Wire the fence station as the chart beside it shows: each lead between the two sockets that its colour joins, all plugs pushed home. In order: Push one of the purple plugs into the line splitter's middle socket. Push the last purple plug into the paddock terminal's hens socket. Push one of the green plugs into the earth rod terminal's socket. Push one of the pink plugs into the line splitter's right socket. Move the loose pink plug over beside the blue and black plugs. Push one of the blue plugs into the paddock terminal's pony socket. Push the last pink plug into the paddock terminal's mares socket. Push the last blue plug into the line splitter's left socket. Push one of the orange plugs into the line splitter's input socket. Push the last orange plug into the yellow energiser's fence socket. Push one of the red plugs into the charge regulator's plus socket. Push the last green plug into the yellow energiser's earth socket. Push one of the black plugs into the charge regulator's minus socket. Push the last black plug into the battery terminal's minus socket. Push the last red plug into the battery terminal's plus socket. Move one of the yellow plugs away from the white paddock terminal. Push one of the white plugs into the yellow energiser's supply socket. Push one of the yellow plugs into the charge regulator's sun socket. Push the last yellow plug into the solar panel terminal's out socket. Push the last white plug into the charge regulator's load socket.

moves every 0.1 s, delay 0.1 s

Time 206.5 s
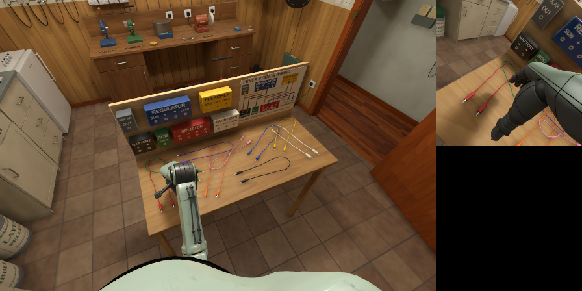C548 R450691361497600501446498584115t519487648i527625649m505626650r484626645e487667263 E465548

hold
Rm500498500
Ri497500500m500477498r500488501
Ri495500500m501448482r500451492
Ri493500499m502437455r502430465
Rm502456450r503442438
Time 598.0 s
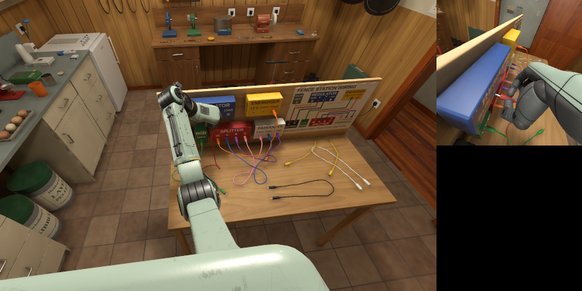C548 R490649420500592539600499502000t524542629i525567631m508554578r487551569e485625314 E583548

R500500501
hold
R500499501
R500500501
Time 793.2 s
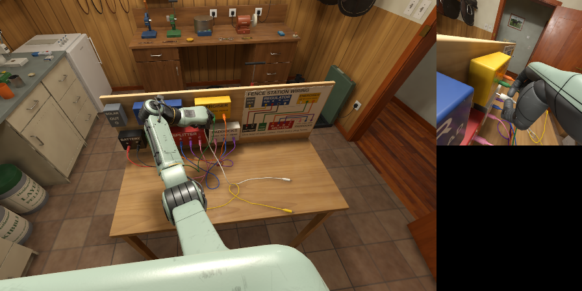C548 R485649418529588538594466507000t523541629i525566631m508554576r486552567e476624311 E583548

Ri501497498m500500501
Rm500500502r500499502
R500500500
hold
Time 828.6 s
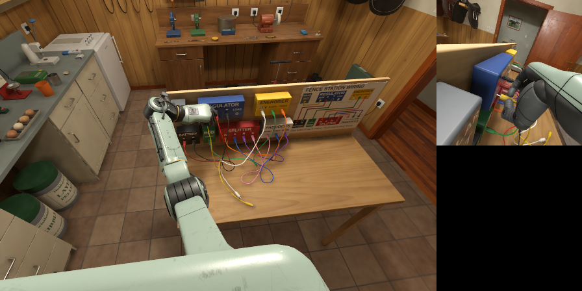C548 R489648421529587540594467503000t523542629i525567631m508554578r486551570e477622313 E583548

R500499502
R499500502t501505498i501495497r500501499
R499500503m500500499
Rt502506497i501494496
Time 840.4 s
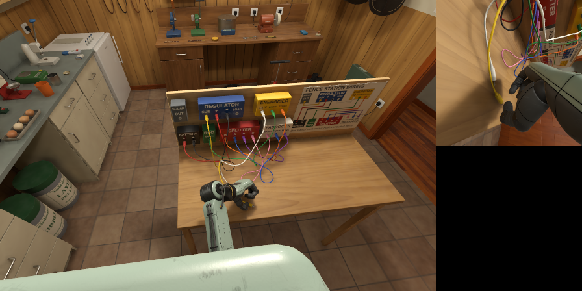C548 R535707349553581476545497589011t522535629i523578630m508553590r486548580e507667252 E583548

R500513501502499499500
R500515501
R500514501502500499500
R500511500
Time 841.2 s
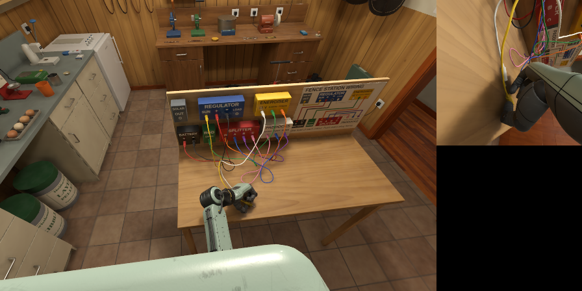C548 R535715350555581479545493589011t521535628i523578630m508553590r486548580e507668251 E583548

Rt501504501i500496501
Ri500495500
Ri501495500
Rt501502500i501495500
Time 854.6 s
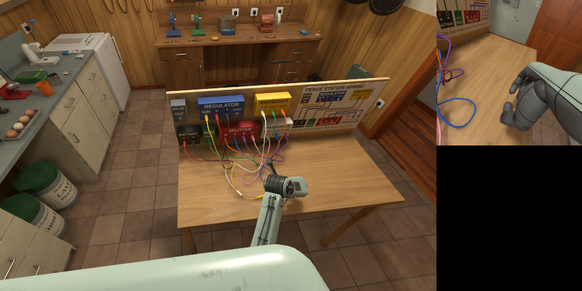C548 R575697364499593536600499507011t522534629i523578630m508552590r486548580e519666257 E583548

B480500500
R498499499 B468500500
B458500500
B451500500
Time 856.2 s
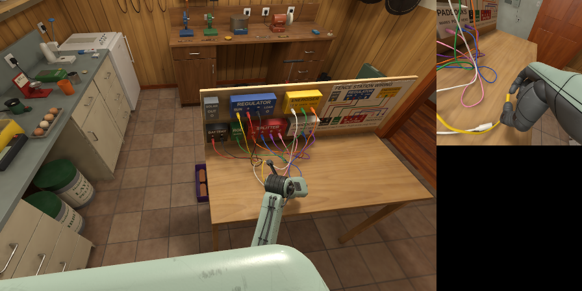C548 R576697363498593536600499507011t522534629i523578630m508552590r486548580e519666257 E583548

R501501500500501500500
R500501500500503500500
R500501500500506500500
R502502500500509500500
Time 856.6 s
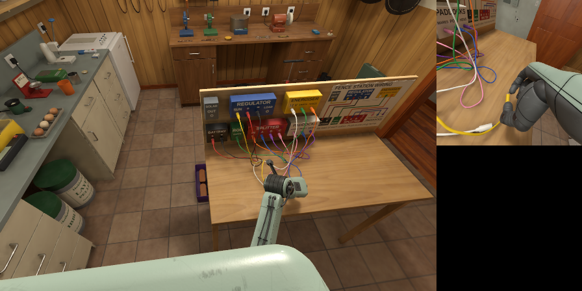C548 R575698363499593537600499505011t522534629i523578630m508552590r486548580e519666258 E583548

R503504500501511499500
R503505500501514499500
R503505500501515500500
R503504501501516499500
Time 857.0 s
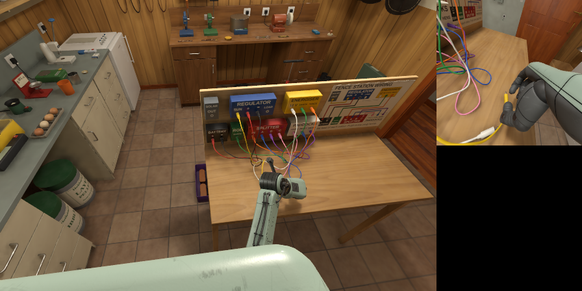C548 R577699364506593537599499488011t522534629i523578630m508552590r486548580e519665260 E583548

R503505501500516499500
R503505501500516500500
R503505501501516500500
R502504501501517499500
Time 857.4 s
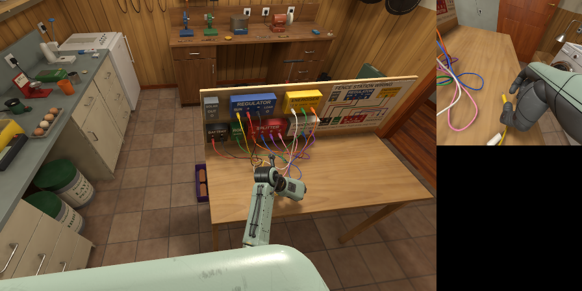C548 R580701364515592536593498464011t522534629i523578630m508552590r486548580e519663267 E583548

R502505500500517499500
R503505500500516500500
R503504501501516500500
R504504501501516500500
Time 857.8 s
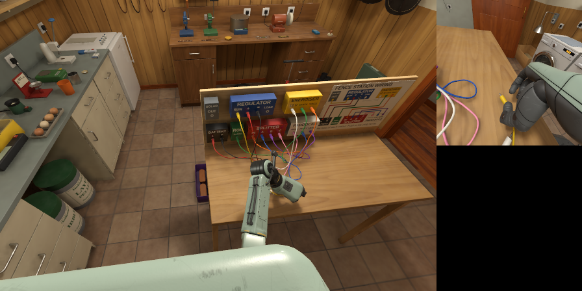C548 R582704364525591532581498442011t522534629i523578630m508552590r486548580e520660275 E583548

R504505501500516500500
R503505501500516500500
R502504501500514500500
R503504501500512500500
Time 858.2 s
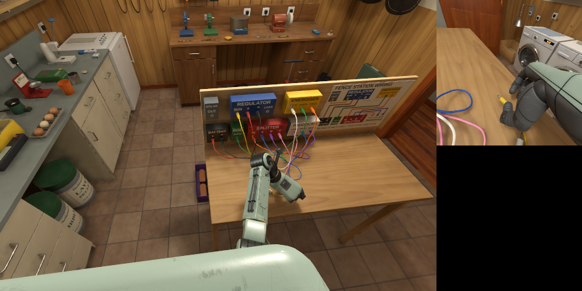C548 R584706364533591526564499423011t522534629i523578630m508552590r486548580e522655284 E583548

R503503501501510500500
R502502500501508500500
R501501500500505500500
R500501500500503500500
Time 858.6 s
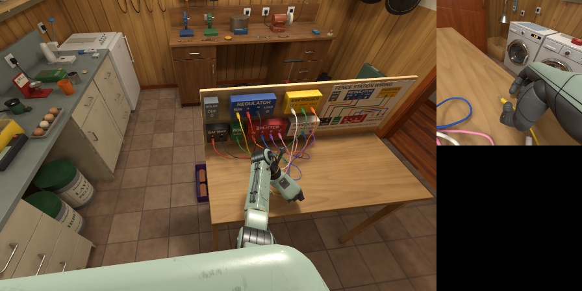C548 R586707364537590521551499414011t522534629i523578630m508552590r486548580e524651290 E583548

hold
hold
R500502500499500500500
R500504499
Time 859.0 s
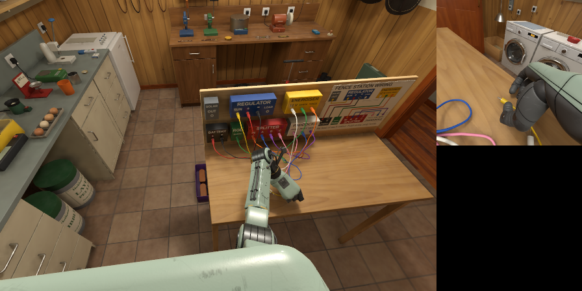C548 R586707364538590520549499413011t522534629i523578630m508552590r486548580e524650291 E583548

R500508499499501499500
R500512499499502498500
R499514499499502498500
R499513499499502499500
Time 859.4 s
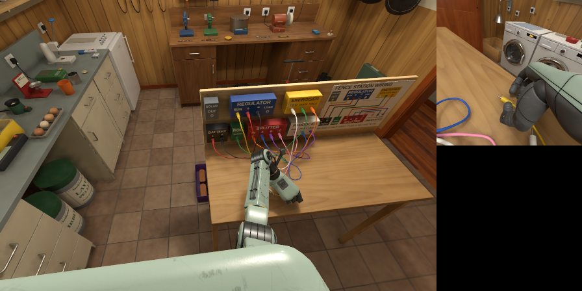C548 R586711364540590518547497412011t522534629i523578630m508552590r486548580e524649293 E583548

R500509500
R500505499
R500504499
hold
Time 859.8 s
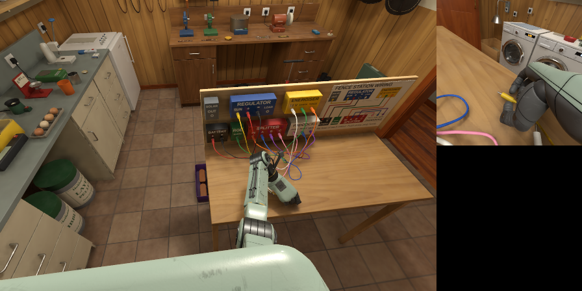C548 R586715364541590517546496411011t522535628i523578630m508552590r486548580e525647295 E583548

R501503499
hold
Rt500501501i500498500
Rt500504501i501495500
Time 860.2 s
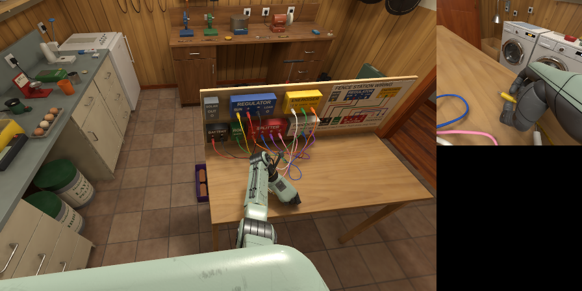C548 R586715364541590517546496411011t523535628i523578630m508552590r486548580e525647295 E583548

hold
Ri500495500
Ri500495500
Rt499502500i500495500
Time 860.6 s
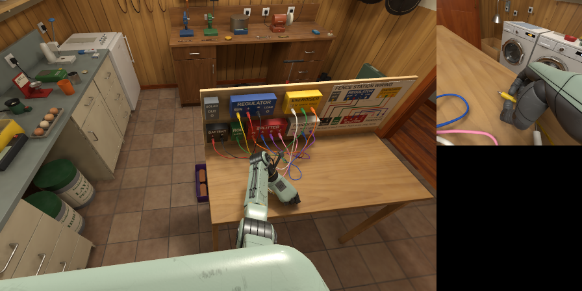C548 R586715364541590517546496411004t523539628i524572630m508552590r486548580e525647295 E583548

Ri501495500
Rt499503500i501495500
Rt499500500i500499499
Rt499502499i500498498m500500497r500500498
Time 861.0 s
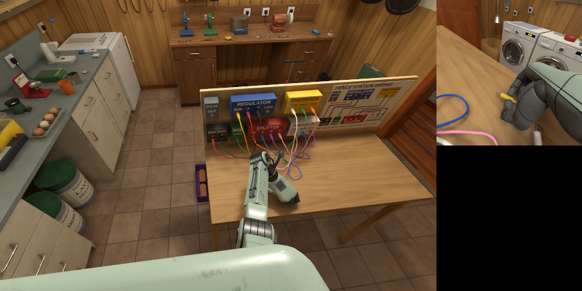C548 R586715364541590517546496411001t523540628i525568631m508552590r486548580e525647295 E583548

Rt500504498i501497497m500499496r500500496
hold
Rt500505499i501496498m500500496r500500496
Ri500496499m500500496r500500497
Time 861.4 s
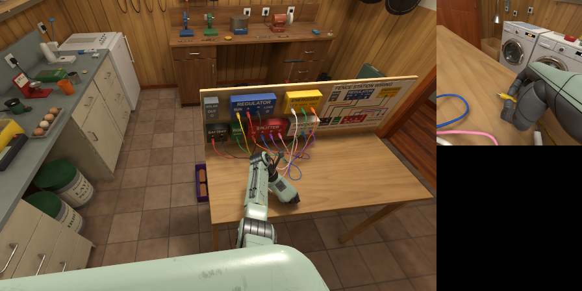C548 R586715364541590517546496411000t523540627i525567630m508551586r486548576e525647295 E583548

Rm500500496r500500497
Rm500500496r500501497
Ri501495498m500500496r500501497
Rm500500496r500501497
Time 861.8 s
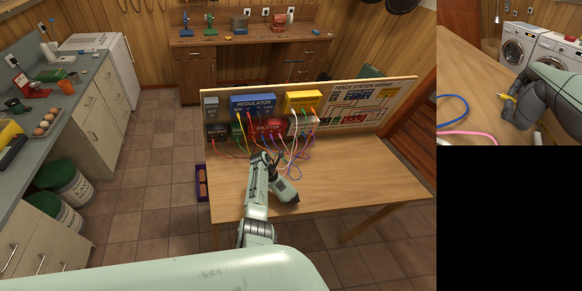C548 R586715364541590517546496411000t523541627i525567630m508552580r486549572e525647295 E583548

hold
Rt500505499m500501498r500501498
R500499499t500507498i501494497m500502499
R500496499m500502499r500502498
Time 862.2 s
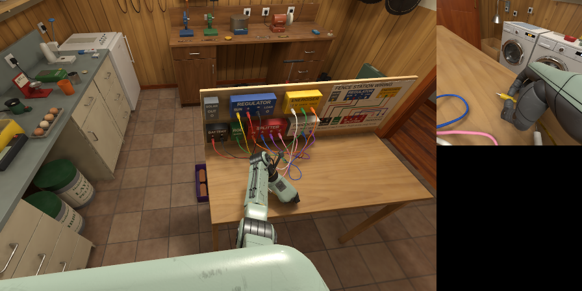C548 R586715364541590517546496411000t523541628i525567630m508552577r486550569e525647295 E583548

R500493499t501506498
R500491499t501503499i501496498
R500490499i501497499m500500501r500500501
R500490500r500499502
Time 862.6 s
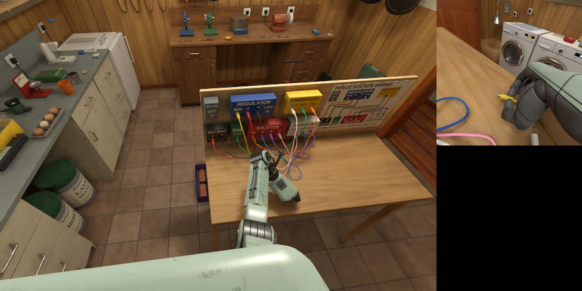C548 R586712363541590517546496411000t522541628i525567630m508554576r486552567e524648294 E583548

R500494500t501503499m500500502
hold
hold
R500499500500499499500
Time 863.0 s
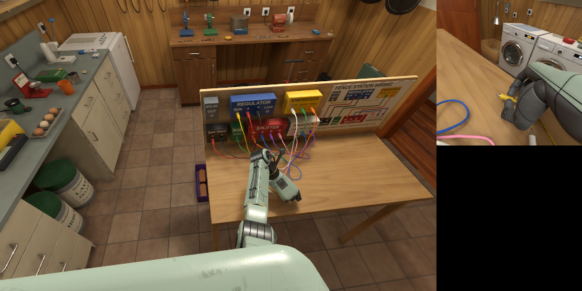C548 R586710363541590516546496411000t523541628i525567631m508554578r486551569e524648293 E583548

R499497500500497499500
R498496499500495500500
R498495498501492501500
R496493498501489501500
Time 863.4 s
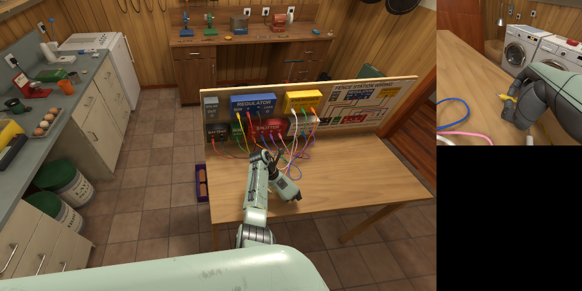C548 R585708363540590519551496414000t523541628i525567631m508554578r486551569e524650291 E583548

R494491497501487500500
R492489497501485500500
R491489498501485500500i500496498r500500501
R491489498500485500500
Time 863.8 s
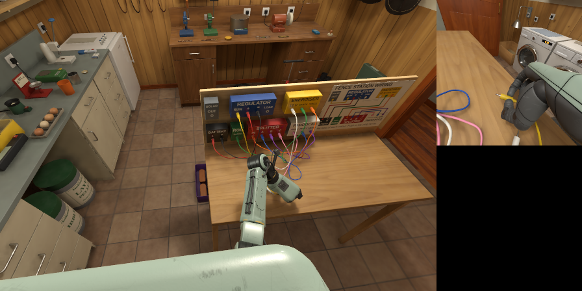C548 R582704363534590528568498426000t523541628i525567631m508554578r486551569e521657281 E583548

R490488497500485500500t501504499
R489487498500485501500t501503499r500500499
R488487498500485501500
R488487498500485500500
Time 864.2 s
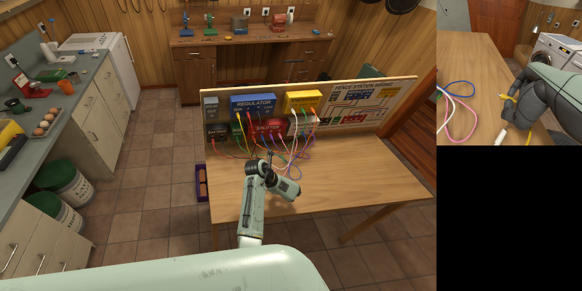C548 R576698363525590535583498444000t523541628i525567631m508554578r486551570e518661272 E583548

R487487498499485500500
R486486500499485500500
R485485501499485500500
R483486502499485500500r500500501
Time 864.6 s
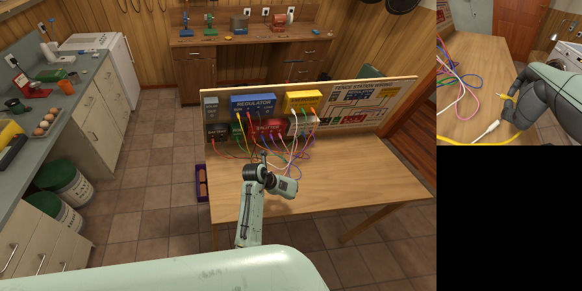C548 R569692362517591538593498465000t523541628i525567631m508554578r486551569e516664264 E583548

R482485504499485500500
R481485505499485500500
R481485505499485500500
R480484506499485500500
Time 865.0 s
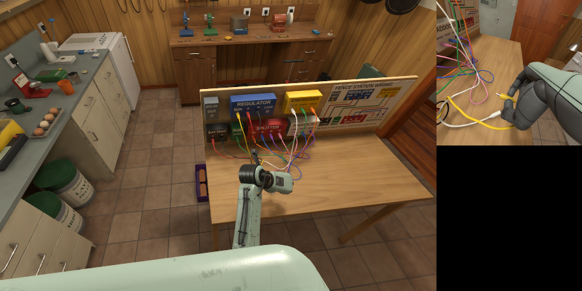C548 R560686364508592539599497487000t523541628i525567631m508554578r486551570e514665261 E583548

R479483506499485500500
R478484507499485500500
R478485508499485500500
R478484509499485500500
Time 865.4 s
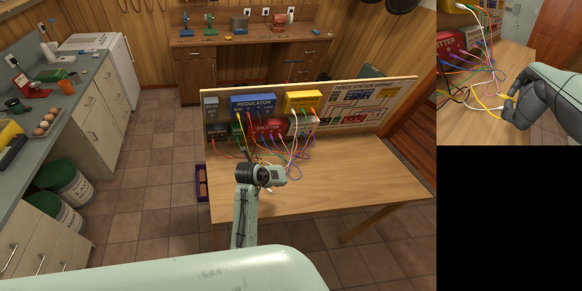C548 R550679367500592538599496510000t523541628i525567631m508554578r486551570e513665260 E583548

R477483510499485501500
R477483510499485501500
R477484510499485501500
R477484512498486501500
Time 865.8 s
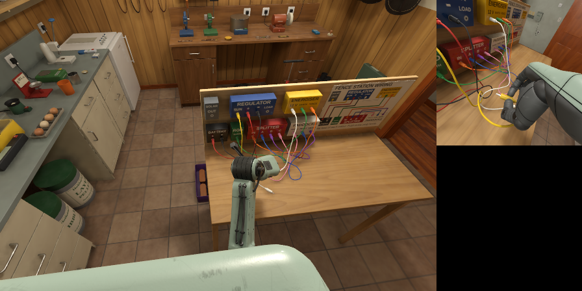C548 R539672371491593535594497533000t523541628i525567631m508554578r486551570e513665263 E583548

R478484513498486501500
R479484513498487501500
R479484514498487501500
R479485515498487502500
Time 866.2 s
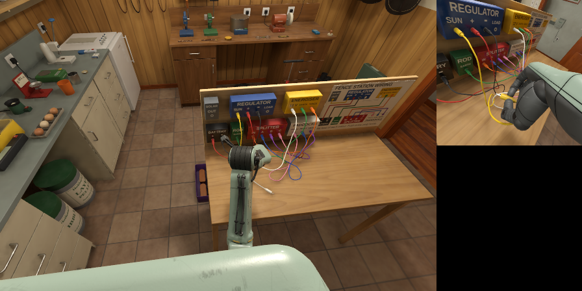C548 R529665376483594530586499552000t523541628i525567631m508554578r486551570e513662270 E583548

R479486516497488502500
R479486518497489501500t501504498
R480486519497489501500t501503499
R481486520497489501500
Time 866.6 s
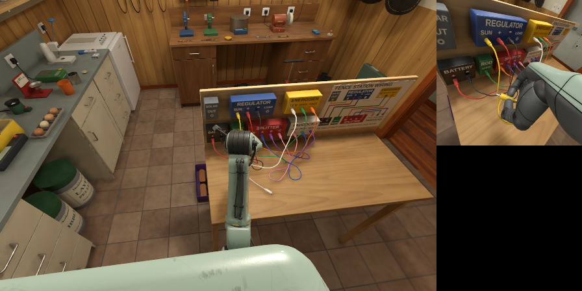C548 R519658383477595522575503566000t523541628i525567631m508554578r486551570e512658280 E583548

R481486520497490501500t501504499
R481487521497490501500
R481488521497490501500m500500499r500500499
R481488522497491501500t501505498i501495498r500500498
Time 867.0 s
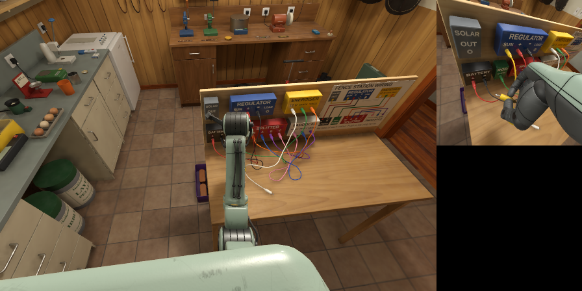C548 R510653392473595513563508577000t524541629i525567631m508554578r486551570e511651292 E583548

R482488522497491501500t501506497i501494497m500500498r500501498
R484489520497492501500
R486491518497493501500t501507497i502493496
R488492515498494501500
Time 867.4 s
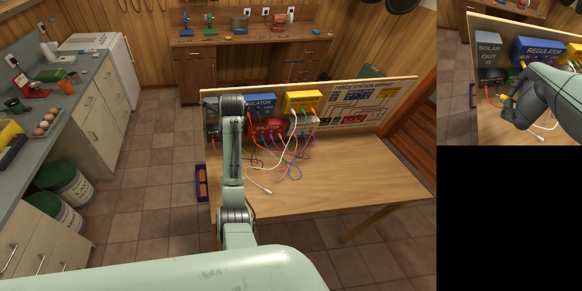C548 R503648400471595503553513584000t524541629i525567631m508554576r486552568e510642303 E583548

R491494512499496501500t501508497i501492496
R494496508500498501500t500507497i500493497
R496497504500499501500t500505498i500495498
R498499501500499500500t501504498i501496498m500500501
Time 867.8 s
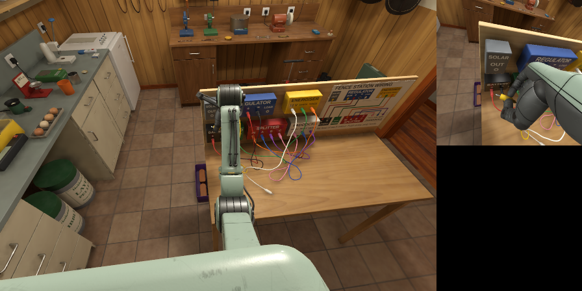C548 R499646405469595500548516587000t523541629i525566631m508554576r486552568e509636308 E583548

Rt501504498r500499501
Rm500500502
Rr500499502
hold
R500499500501501500500
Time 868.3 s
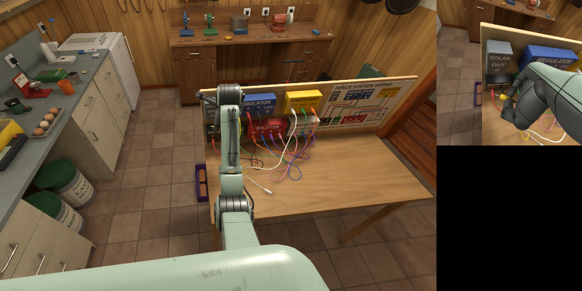C548 R499646405469595500547516587000t524541629i525566631m508554578r486551569e509636309 E583548

R500499500502502500500
R500500500503504500500
R499501500504506500500
R498500500505509500500
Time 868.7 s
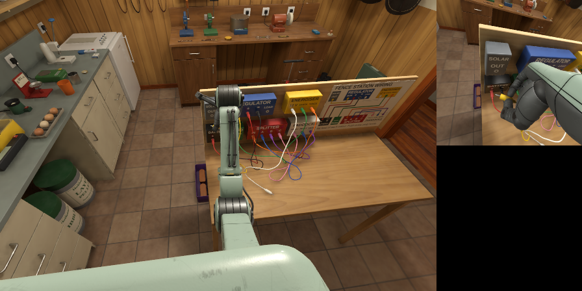C548 R499646405469595503550513586000t524541629i525566631m508554578r486551570e509637308 E583548

R498499501507511500500
R498500501508511499500
R498501501507512499500
R497500501507513499500
